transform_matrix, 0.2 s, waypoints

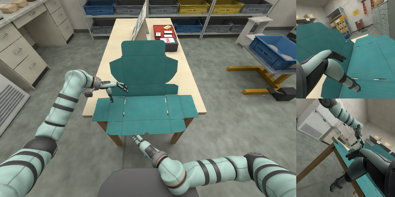R 284 34 789, 36 31 -88, 66 58 47, 81, tips 13 -11 103, 18 89 104, 3 90 105. L 520 153 860, -18 -37 -91, -59 78 -20, 81, tips 13 9 104, 18 -86 105, 3 -87 105. Base. Head 0 45. Camera 152 1 1334, 59 0 -81, 0 -100 0
right matrix: -0.656 0.665 0.358 0.284 0.755 0.579 0.308 0.034 -0.003 0.472 -0.882 0.789; gripper: 0.081; thumb: 0.013 -0.011 0.103; index: 0.018 0.089 0.104; middle: 0.003 0.090 0.105
left matrix: -0.787 -0.591 -0.175 0.520 -0.505 0.781 -0.368 0.153 0.355 -0.201 -0.913 0.860; gripper: 0.081; thumb: 0.013 0.009 0.104; index: 0.018 -0.086 0.105; middle: 0.003 -0.087 0.105
base: 0.000 0.000 0.000
head: -0.001 0.781

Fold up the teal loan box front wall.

right matrix: -0.701 0.616 0.359 0.272 0.713 0.601 0.360 0.022 0.006 0.509 -0.861 0.772; thumb: 0.013 -0.010 0.103; middle: 0.003 0.089 0.105
left matrix: -0.862 -0.485 -0.148 0.520 -0.435 0.857 -0.277 0.133 0.261 -0.174 -0.949 0.859; gripper: 0.080; index: 0.018 -0.088 0.105
